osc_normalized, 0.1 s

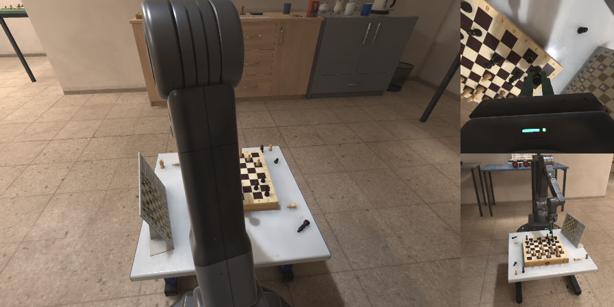R 465 70 536, 0 0 -100, -76 65 0, 15. Base. Camera -83 1 1075, 79 1 -61, 1 -100 0

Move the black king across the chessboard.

[-0.005, 0.001, -0.046, 0.000, 0.000, 0.000, 0.90, 0.000, 0.000, 0.000]
